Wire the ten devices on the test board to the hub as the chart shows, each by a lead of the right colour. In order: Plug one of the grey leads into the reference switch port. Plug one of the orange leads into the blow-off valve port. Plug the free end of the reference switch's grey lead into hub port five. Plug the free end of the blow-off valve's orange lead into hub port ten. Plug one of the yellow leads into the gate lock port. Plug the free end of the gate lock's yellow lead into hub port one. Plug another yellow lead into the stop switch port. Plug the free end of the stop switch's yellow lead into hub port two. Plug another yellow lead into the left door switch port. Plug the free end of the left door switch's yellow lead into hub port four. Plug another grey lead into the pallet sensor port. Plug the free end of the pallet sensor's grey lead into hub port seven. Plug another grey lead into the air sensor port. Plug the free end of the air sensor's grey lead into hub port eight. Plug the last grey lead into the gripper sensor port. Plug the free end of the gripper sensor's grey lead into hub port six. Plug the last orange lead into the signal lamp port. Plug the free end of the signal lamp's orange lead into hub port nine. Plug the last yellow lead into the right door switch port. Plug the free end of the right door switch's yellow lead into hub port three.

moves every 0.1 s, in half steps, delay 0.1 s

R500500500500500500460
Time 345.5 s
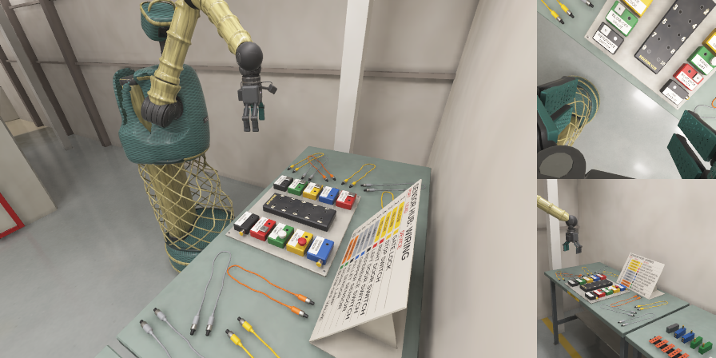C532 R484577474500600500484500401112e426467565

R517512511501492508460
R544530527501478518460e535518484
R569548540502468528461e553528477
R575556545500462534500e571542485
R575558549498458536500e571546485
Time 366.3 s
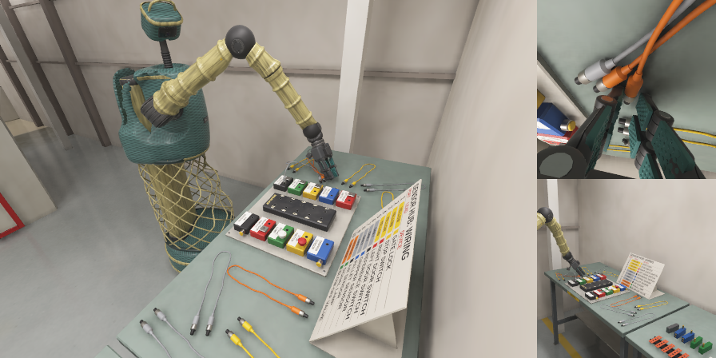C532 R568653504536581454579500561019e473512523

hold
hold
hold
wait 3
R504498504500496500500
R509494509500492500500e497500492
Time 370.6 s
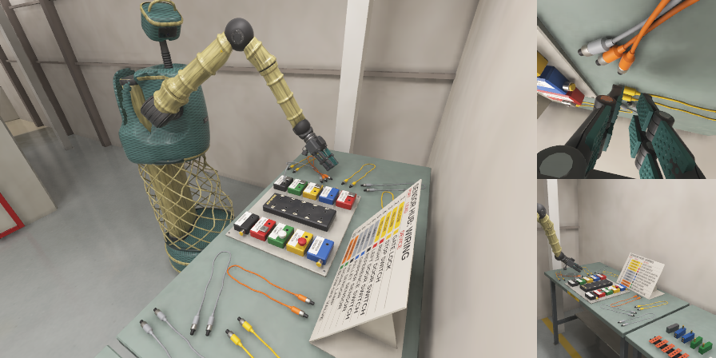C532 R568643510554563445571500570020e471506537

R499510484515508513500
R501512486515510513500
R501512484515510513500
R501514484515508513500
R499516490513506511500
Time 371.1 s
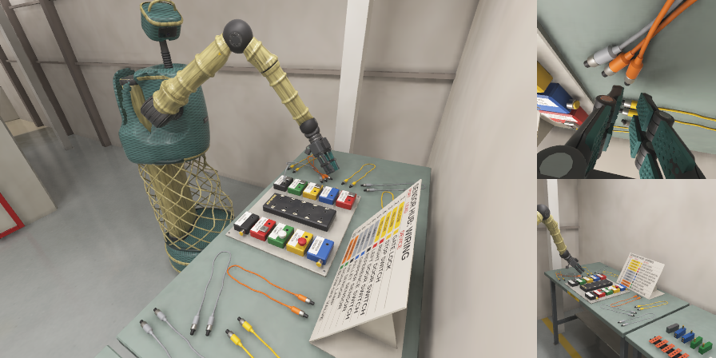C532 R568647505540577451578500563020e470508525

R500520496511506509500
R502520500
R500520502
R498516502
R500512502
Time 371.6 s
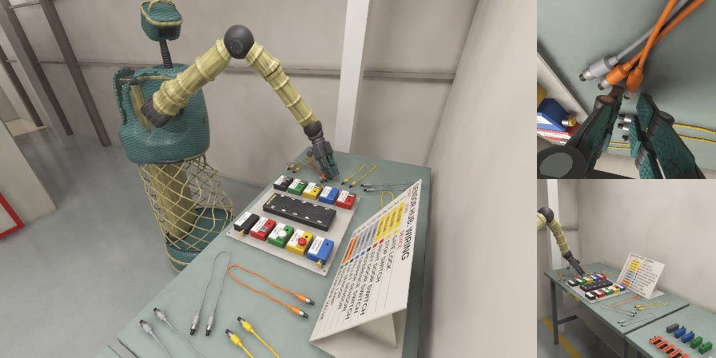C532 R568652505535581454579500561020e472512520

R507508508498490498500
R511502515494480494500e504496526
R510496523487478487500e505490554
R504496528481478483500e506492570
R496498528479478479500
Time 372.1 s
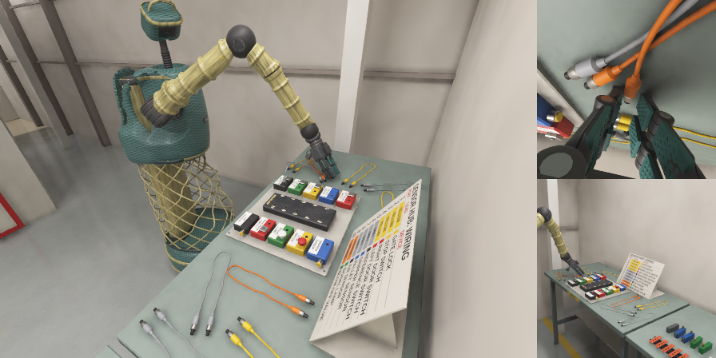C532 R570653508546575454571500571020e473512527

R488500525478482477500
R483502519480488473500
R483502517482492475500
R489502513489496485500
R496500506496500494480
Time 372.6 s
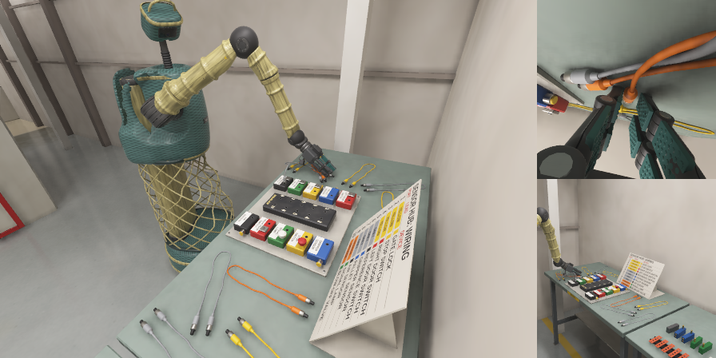C532 R567653514567554449561500579020e476514536

R500500500498500498500
hold
hold
hold
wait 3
R500500500500500500510
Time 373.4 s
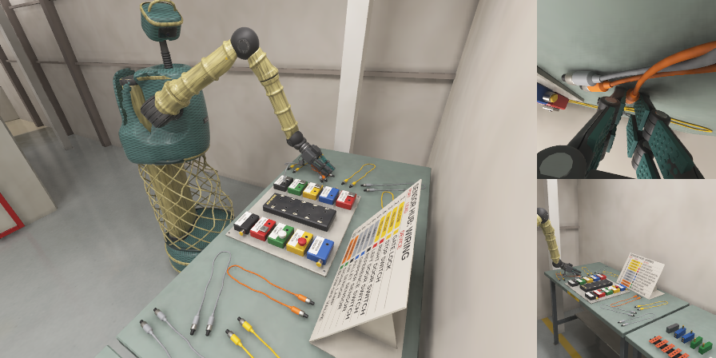C532 R567653514567553448561500579013e476514536

R500498500500500500506
hold
hold
R492500507498500496500
R483500513493500490500
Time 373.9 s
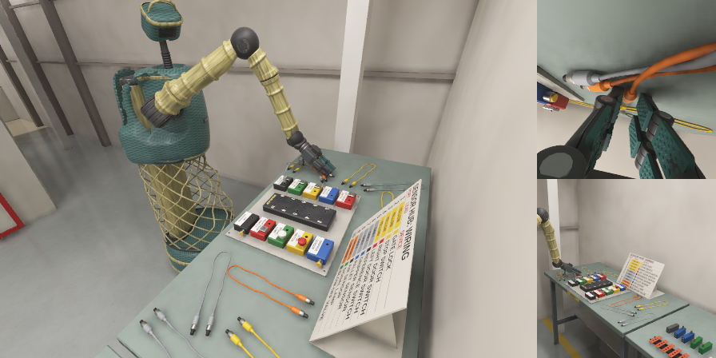C532 R566653515568552448561500579020e476514536

R481500515491500489500
hold
hold
hold
R498500500500500500480
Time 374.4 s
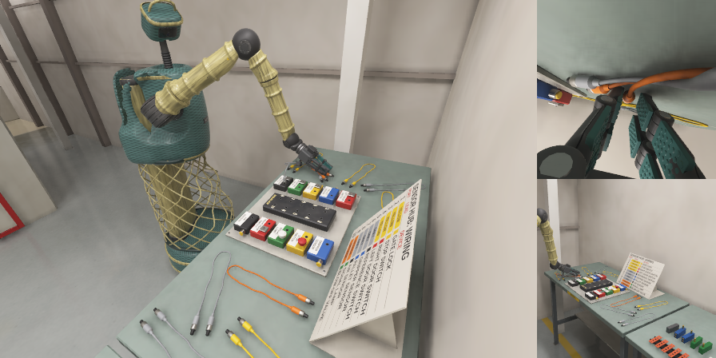C532 R564653517570547446561500579020e477515539

hold
hold
R500500500
hold
hold
hold
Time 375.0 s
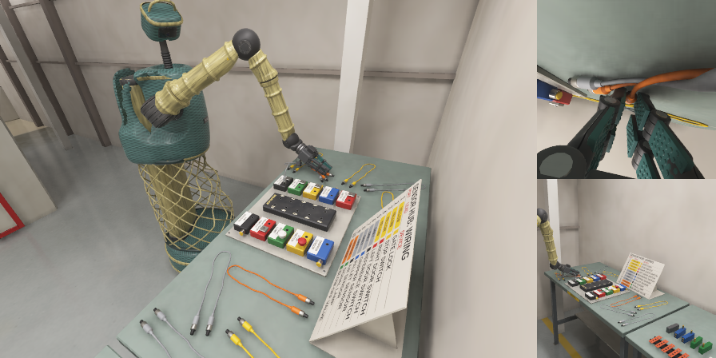C532 R564653517570547446561500579014e477515539

hold
R502478502502506504500
R504456500507512508500
R502436498511524513500e467446514
R500430496517532517500e463444490
R499430492523538521500e462448464
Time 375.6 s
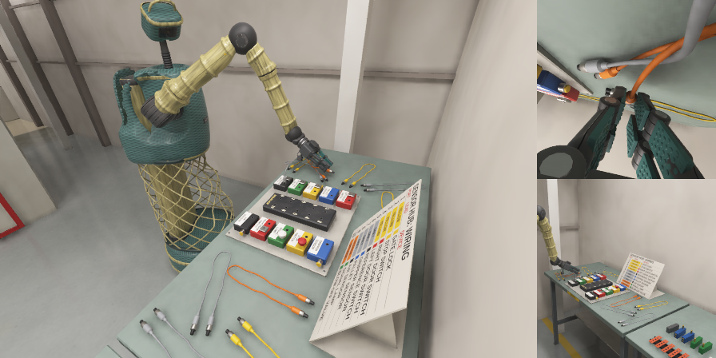C532 R564643516560554441570500571014e471505540

R495432486525540520500e464460444
R489438479527542520500
R484442475529542518500
R480448471531542516500
R478454467533540514500
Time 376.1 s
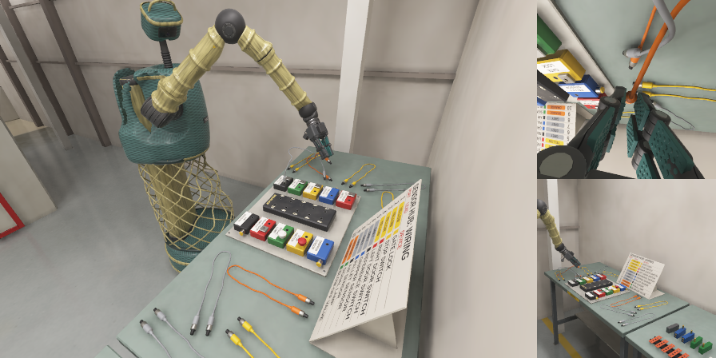C532 R562628512529575441590500544014e464499526

R474458464533542512500
R471462460533542510500e470510404
R469466458533542508500e466512404
R467470454532542506500
R463474454532542504500
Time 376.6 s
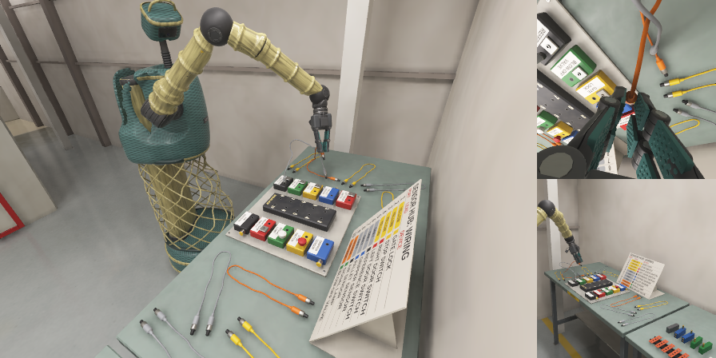C532 R554617501501593463600501504014e453500497

R459478455532544500500
R455482453532544498500
R453488451532542496500
R451492451532542494500
R449498453532544492500e420516405
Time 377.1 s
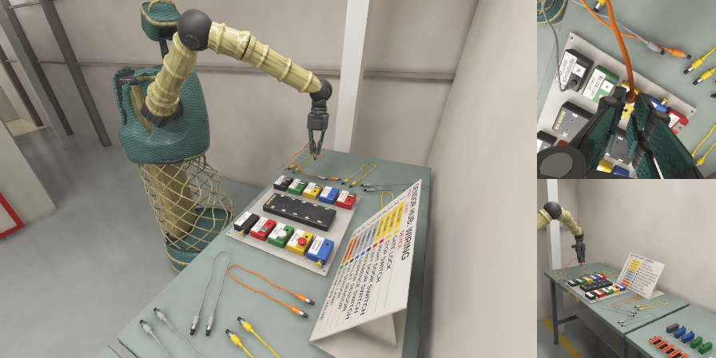C532 R542612488495600493594503466014e437501475

R447504453529544488500e412520405
R443514454527542486500
R443526460527542484500
R450536467525542482500
R458552477523544480500
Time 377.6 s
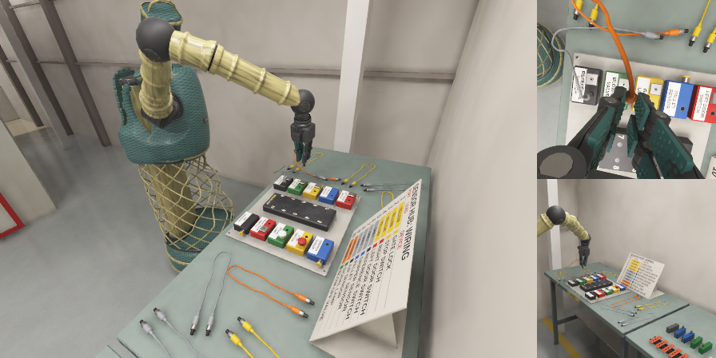C532 R529616477508598517576505435014e417505456

R469562484521542481500
R480562493515534483500
R492556501511526487500
R498546504505514492500
R500536504
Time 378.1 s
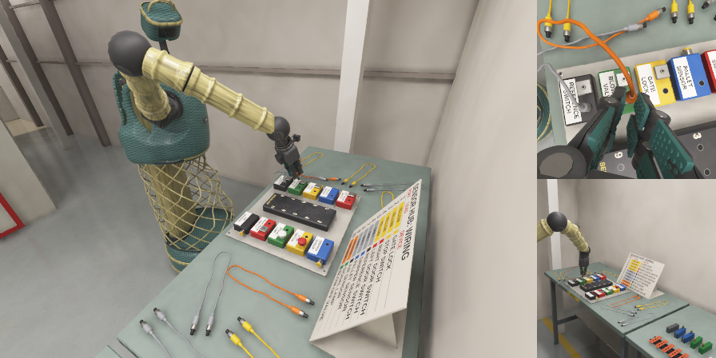C532 R522632474532591527550508414014e405513445

R500520502
hold
hold
hold
R500498502500502500500
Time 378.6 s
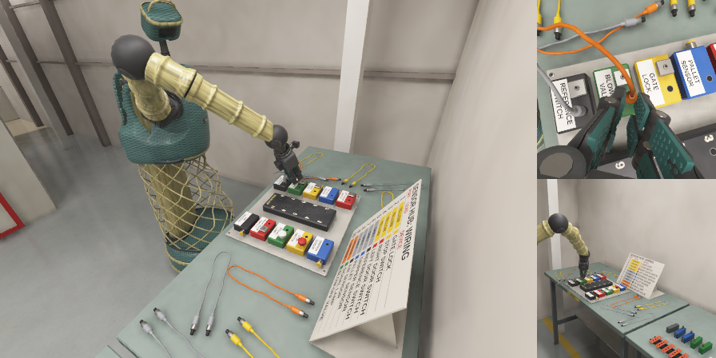C532 R522636474533591526550507414014e406514444

hold
R500502502
R500506502502500496500
R500508502504500494500
R498510500503500492500
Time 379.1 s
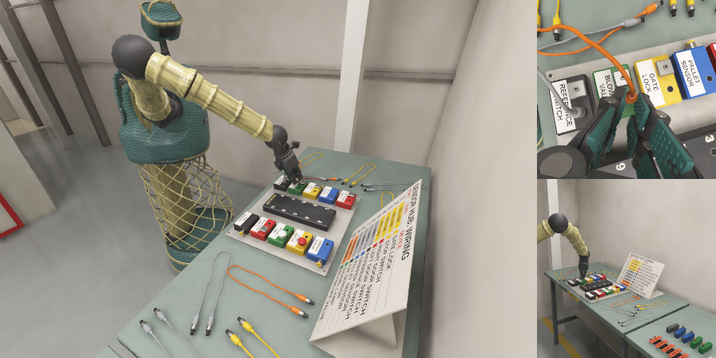C532 R522637474534590526549507413014e406515444

R500508500
R500508500
R500508502
R500510502
R500512502
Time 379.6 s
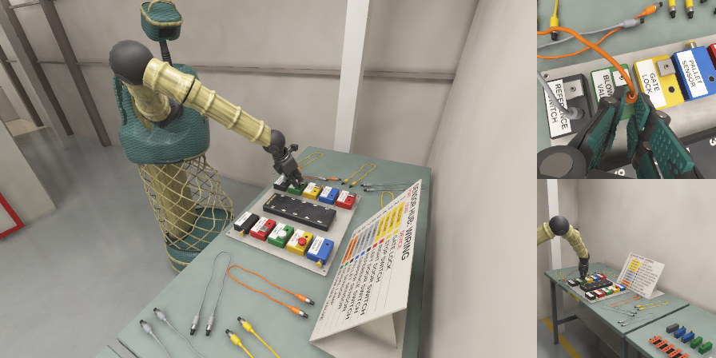C532 R522640474537588528549506413014e405518442

R500512500
R498514502
R498516502
R498516502
R500520502
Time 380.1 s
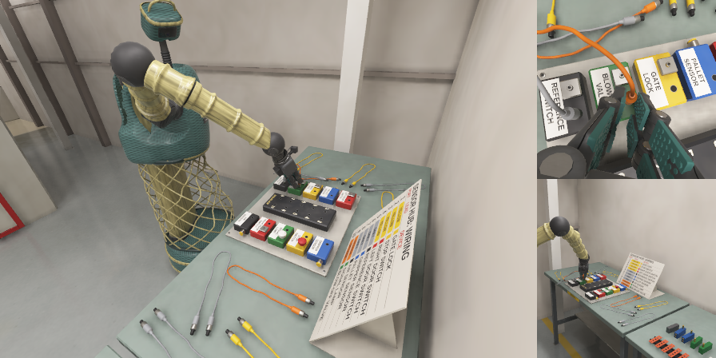C532 R522642474539588528549506413014e405519441

R500524502
R500524502
R498524500
R498528500
R502502500500500500500
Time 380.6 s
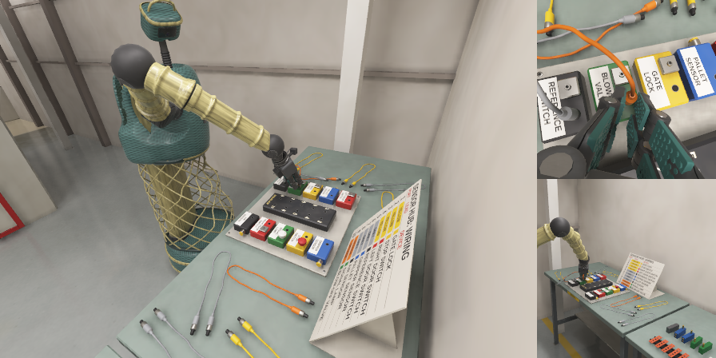C532 R522643474540587528549505413014e406520441

R500498500500500504500
hold
hold
hold
hold
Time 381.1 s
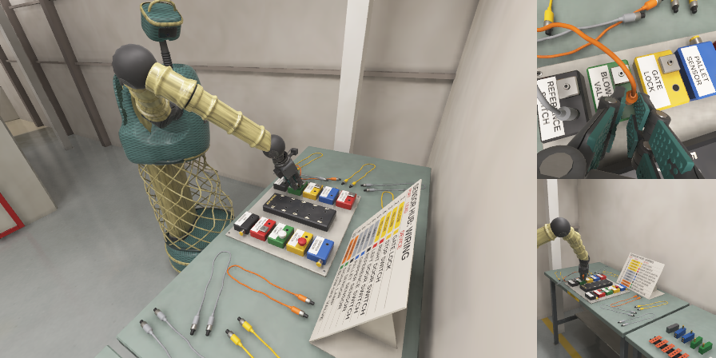C532 R522644474538588528549506413014e406519441

R498506502500498502500
R498514502
hold
hold
R498510502
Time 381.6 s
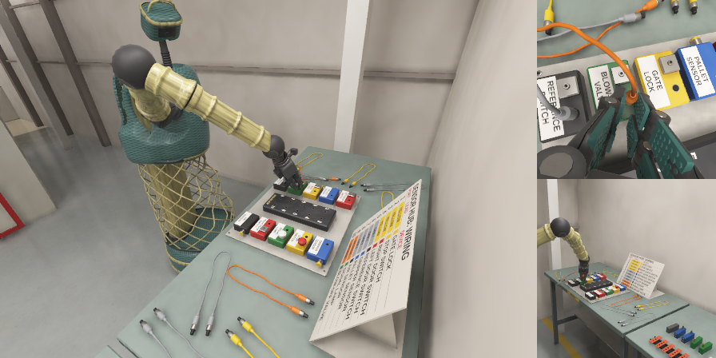C532 R522644474539588528550506414014e406520441

R498506502498500504500
R498504502
hold
hold
R500500500500500500500
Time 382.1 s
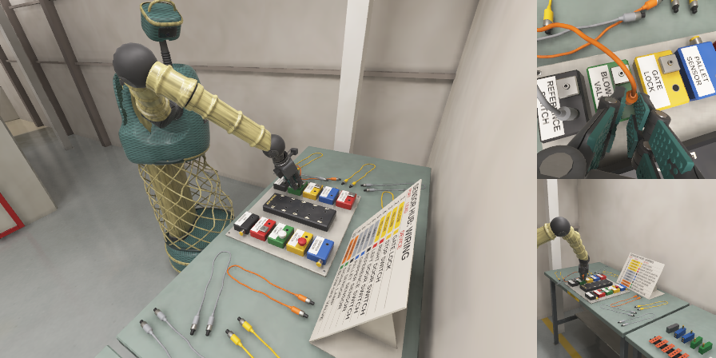C532 R522644474538588528550505413014e407519442

hold
hold
hold
R500500502500500500511
hold
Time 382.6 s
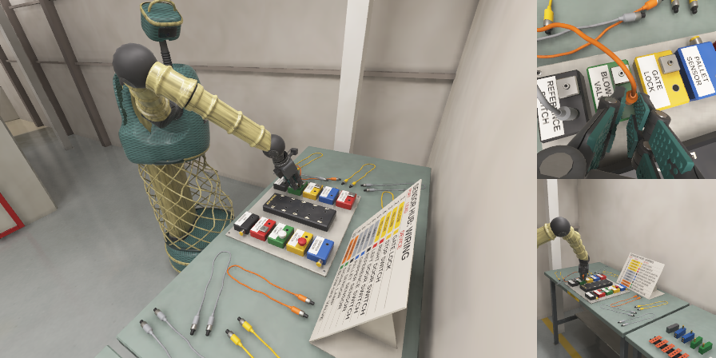C532 R522644474538588528550506413018e406519441

hold
hold
R496490498500500502500
R485468491498496504500
R479444485494488506500
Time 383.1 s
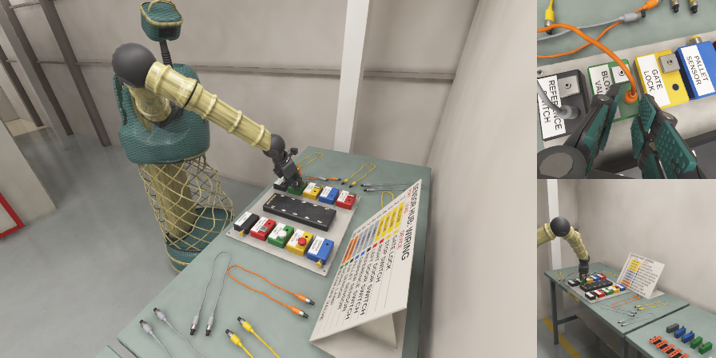C532 R521641473537589528551506414025e404518441

R481424483489474513500
R489414487483462521500
R502412494479456523500
R508414501477454522500
R515418509475454520500
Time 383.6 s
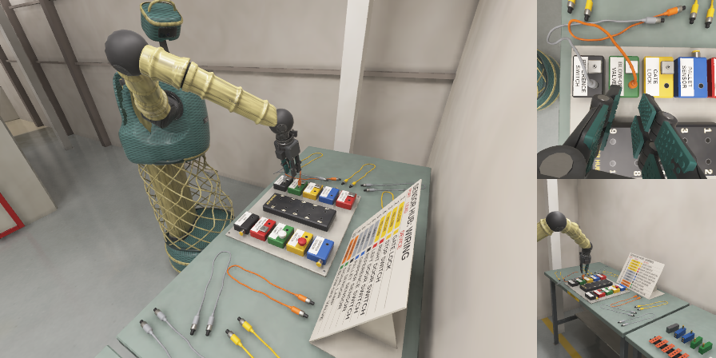C532 R519619470514597522575505434025e404509447

R521420517473454516500e550454559
R528426524471454514500e552454565
R532432530469454514500e557454571
R536438536469456510500
R541446541468456508500
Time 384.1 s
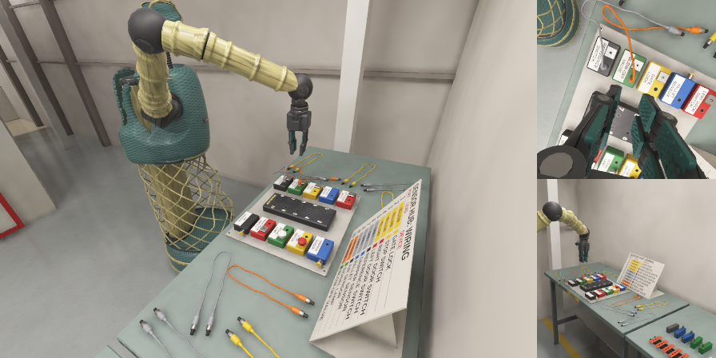C532 R527600475497600498595502469025e418497464

R543456545468456504500
R547468549466456502500
R549482551466456500500
R549496551468458496500
R547510551468458494500e539482570
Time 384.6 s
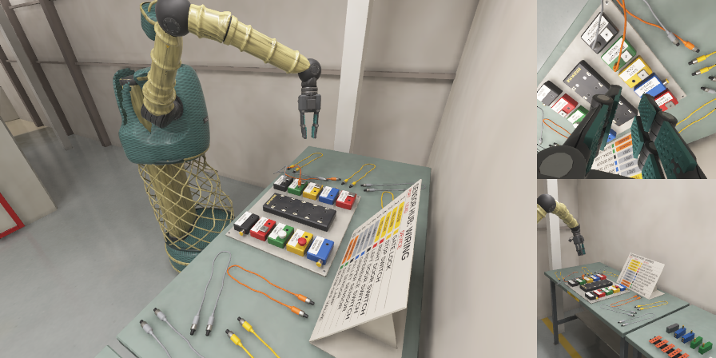C532 R539593488502594467600501509025e431488486

R543522549469456492505
R539534546469456488500
R535544542469458486509
R531554538471458484500e533492570
R524562533473458482505e532496568
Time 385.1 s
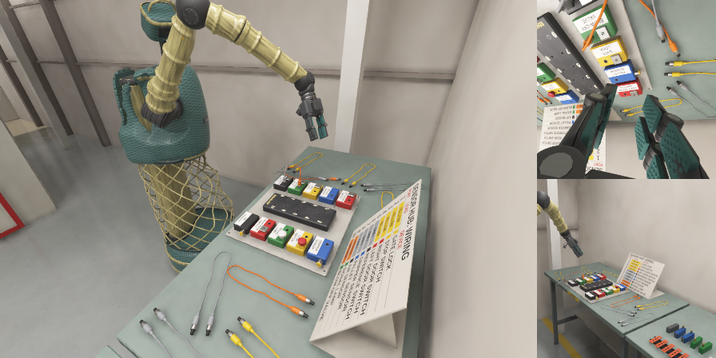C532 R550603500528580447589500547035e441485505

R520568527475458480500e534500568
R514570523477458477505e539506572
R509570517479462479500e541512574
R505568512483466481505e542526537
R503570508485466481500e541546477
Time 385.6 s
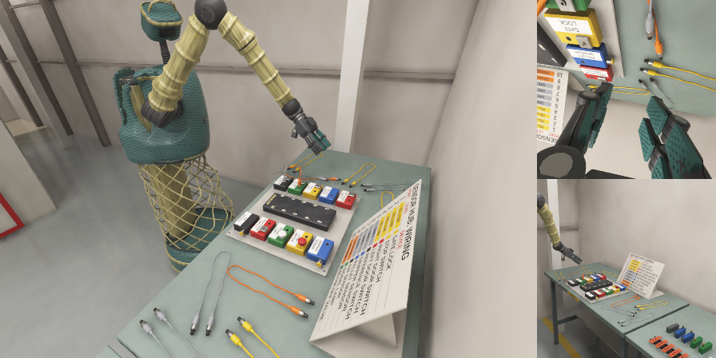C532 R555620506560560447566500575050e452488521

R498576502487466479500e542564435
R498576498489470479500e541574427
R498568500493478484500e538570443
R498556502495486490500e530556462
R498528502
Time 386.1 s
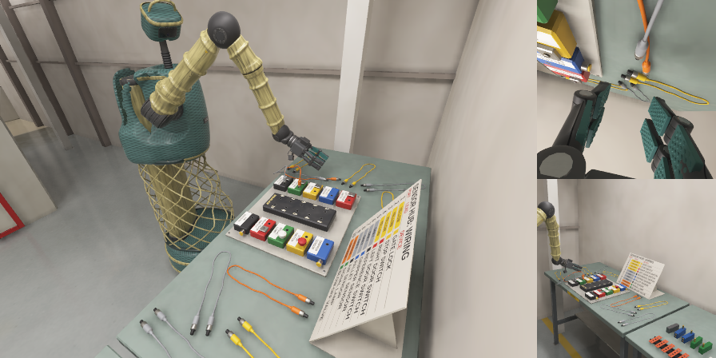C532 R555639506579545458547500588050e462504508

R498508500
hold
hold
R500522496502496504470
R500542494502492506500
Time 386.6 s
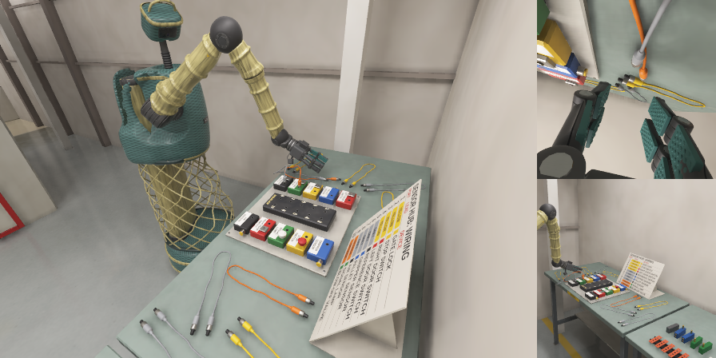C532 R555641506579546459546500589048e463506507

R500548494
R500542498
R500532502
R500520502
R500510500
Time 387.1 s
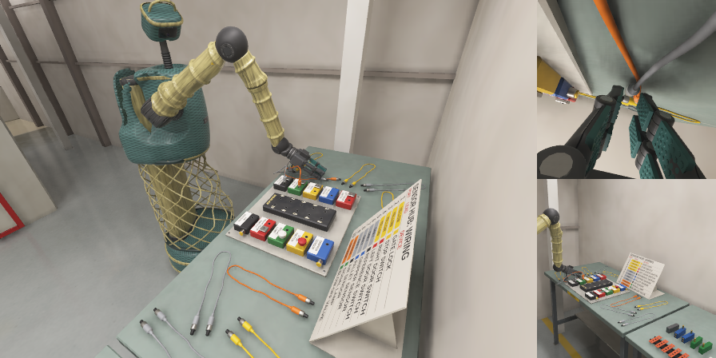C532 R555651505579547462543500590020e467513505

hold
hold
R498498500500500502480
hold
hold
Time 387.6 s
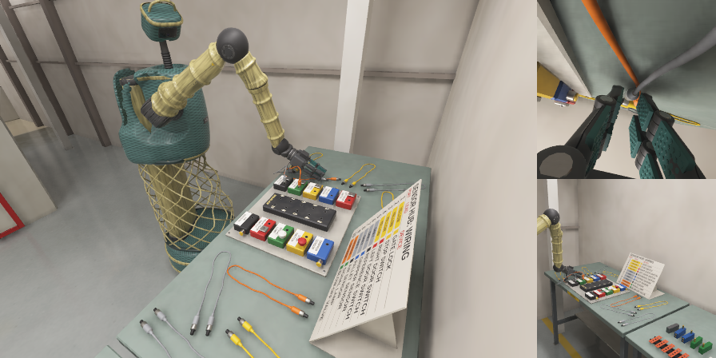C532 R555652505579548462543500590016e467514505

hold
hold
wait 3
R502476502502506502500
R504450504505514508500
R504430504507524514500e471430552
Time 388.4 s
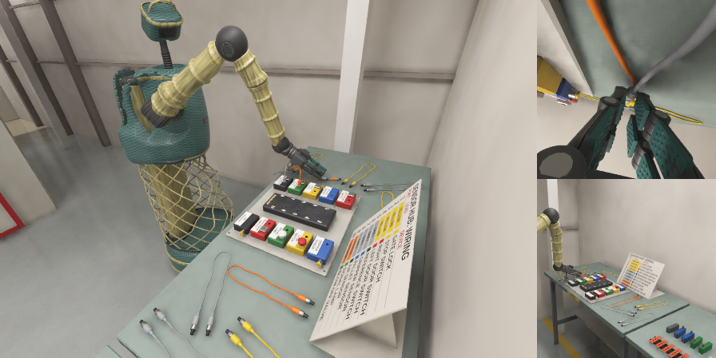C532 R555649505577549460546500589014e467512506

R502422502511534517500e469424572
R502424496513538519500e467428576
R499428490515540517500e465442550
R497430486515540517500e464454526
R495430478519542517500e464464502
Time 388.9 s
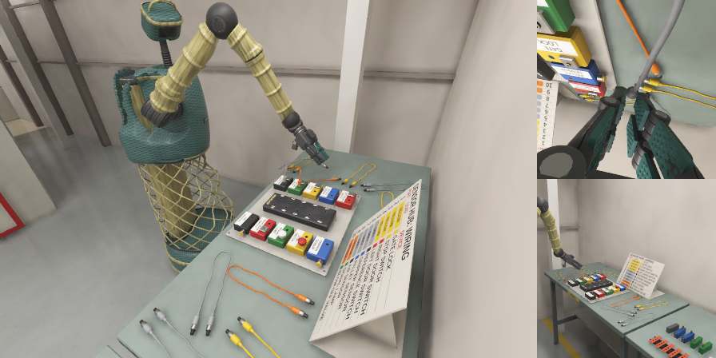C532 R555628503551566445574500567014e456492521

R492432474521544517500e466476472
R488434467523546515500e466486442
R483440459525546514500
R479446453527548512500
R475450450529548510500
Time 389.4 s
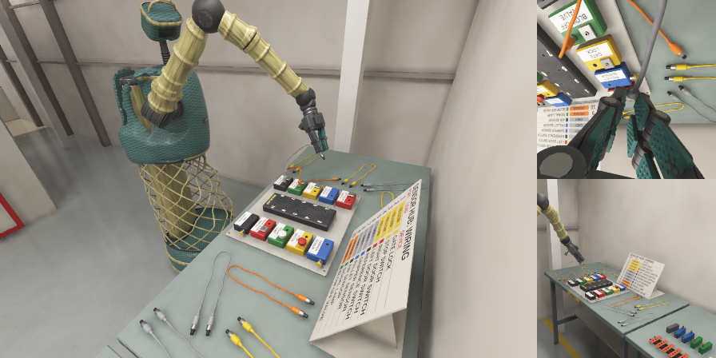C532 R551611494518583447595499531014e447489508

R472454446529548508500
R470460440528548504500e467514420
R466468436530550502500
R464476434530550500500
R460482432528548498500
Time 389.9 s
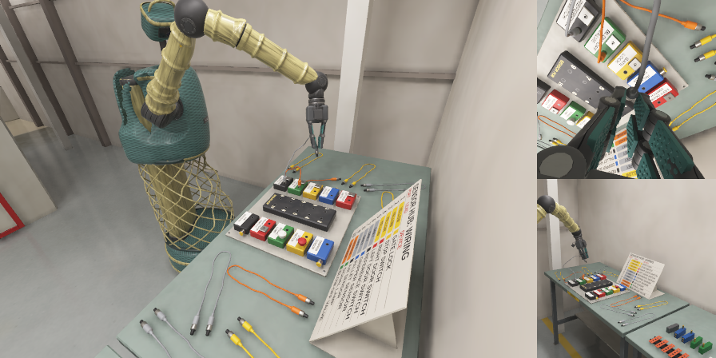C532 R542602478497595469599499487014e437492487

R458486433528548494500
R456494433528548492500
R453502431525548490500e435522418
R454512433525546486500e429524418
R454524435523546484500e427524425
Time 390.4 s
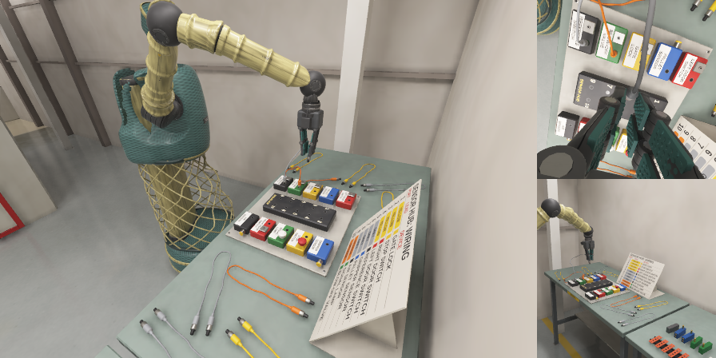C532 R532601461497600493586499449014e425495471

R456534439523548482500
R458546447521548481500
R465560454519546479500
R472570464517546477500
R480578475515548477500
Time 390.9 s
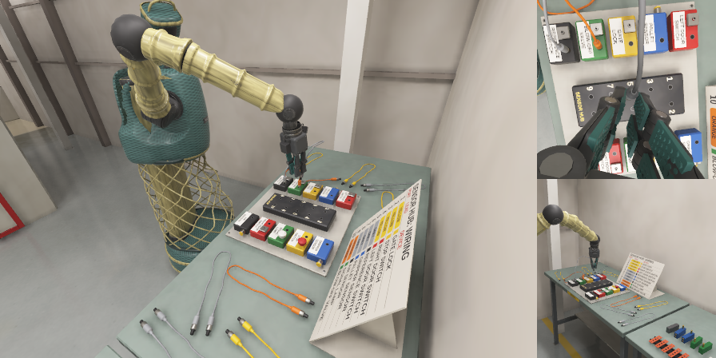C532 R521614446516598510556500417014e406503453

R489580485512546475500
R496574494507536480500
R500564500503524486500
R504550504501512492500
R502536502500504498500
